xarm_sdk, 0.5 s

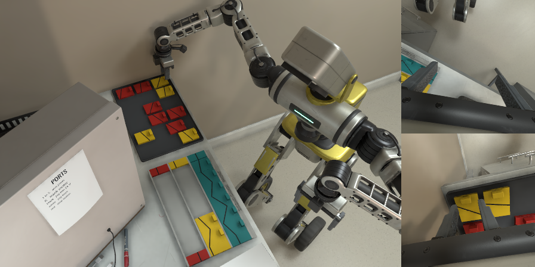R 162 -655 59, -2 -5 -100, 33 94 -6, 38. L 309 209 197, 0 0 -100, 0 100 0, 110. Base. Camera 872 309 1176, -42 -44 -80, -72 69 1
right.set_servo_cartesian([161.9, -654.8, 59.3, -176.8, 0.1, 160.7])
right.set_gripper_position(292)
left.set_servo_cartesian([309.3, 208.7, 196.8, -180.0, 0.1, -180.0])
left.set_gripper_position(850)
base.move(0.0, 0.0, 0.0)

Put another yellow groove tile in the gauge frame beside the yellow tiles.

right.set_servo_cartesian([159.6, -659.7, 38.7, -176.7, 0.1, 160.7])
left.set_servo_cartesian([309.3, 208.6, 196.8, -180.0, 0.1, -180.0])
